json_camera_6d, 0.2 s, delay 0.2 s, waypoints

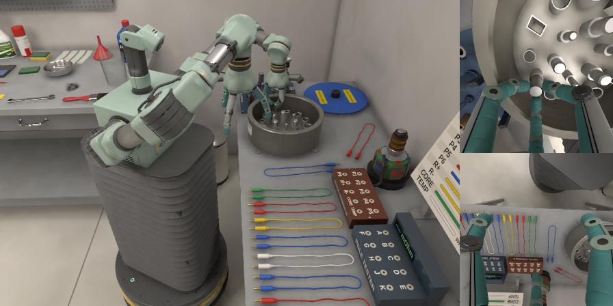R 29 -109 1006, 2 78 63, 45 -57 69, 142, tips 0 -82 147, 71 41 147, -71 41 147. L 193 -210 1460, 3 77 64, 27 61 -75, 23, tips 0 20 145, 17 -10 146, -15 -10 145. Base. Camera 1707, -2 -78 -63
{"right": {"position": [0.029, -0.109, 1.006], "rotation": [-0.891, -0.269, 0.365, 0.453, -0.566, 0.689], "gripper": 0.142, "thumb": [0.000, -0.082, 0.147], "index": [0.071, 0.041, 0.147], "middle": [-0.071, 0.041, 0.147]}, "left": {"position": [0.193, -0.210, 1.460], "rotation": [0.962, -0.199, 0.188, 0.272, 0.608, -0.746], "gripper": 0.023, "thumb": [0.000, 0.020, 0.145], "index": [0.017, -0.010, 0.146], "middle": [-0.015, -0.010, 0.145]}, "base": [0.000, 0.000, 0.000]}

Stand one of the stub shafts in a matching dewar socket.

{"right": {"position": [0.029, -0.109, 1.006], "rotation": [-0.891, -0.268, 0.366, 0.453, -0.567, 0.688], "gripper": 0.142, "thumb": [0.000, -0.082, 0.147], "index": [0.071, 0.041, 0.147], "middle": [-0.071, 0.041, 0.147]}, "left": {"position": [0.199, -0.270, 1.457], "rotation": [0.962, -0.199, 0.189, 0.272, 0.606, -0.748], "gripper": 0.036, "thumb": [0.000, 0.028, 0.146], "index": [0.024, -0.014, 0.147], "middle": [-0.023, -0.014, 0.146]}, "base": [0.000, 0.000, -0.001]}
